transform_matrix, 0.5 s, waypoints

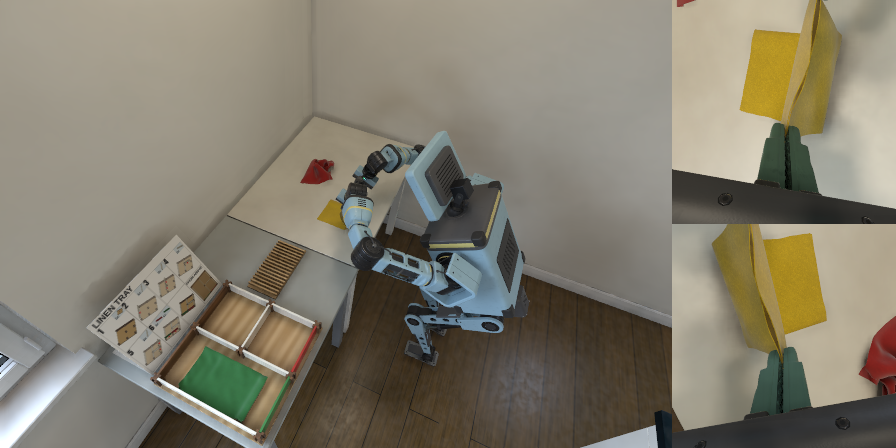R 610 -84 947, 36 12 -93, 93 0 36, 2. L 610 52 948, 35 -26 -90, -93 0 -36, 2. Base. Camera 174 1105 2191, 26 -59 -77, -89 -45 4
right matrix: -0.046 0.932 0.359 0.610 0.993 0.002 0.121 -0.084 0.112 0.362 -0.926 0.947; gripper: 0.002
left matrix: -0.095 -0.933 0.348 0.610 -0.966 0.001 -0.259 0.052 0.241 -0.361 -0.901 0.948; gripper: 0.002
base: 0.000 0.000 0.000

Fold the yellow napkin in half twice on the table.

right matrix: -0.036 0.966 0.257 0.650 0.993 0.006 0.118 -0.085 0.113 0.260 -0.959 0.912; gripper: 0.000
left matrix: -0.064 -0.967 0.248 0.652 -0.967 -0.002 -0.257 0.052 0.249 -0.256 -0.934 0.912; gripper: 0.001
base: -0.001 0.000 0.000
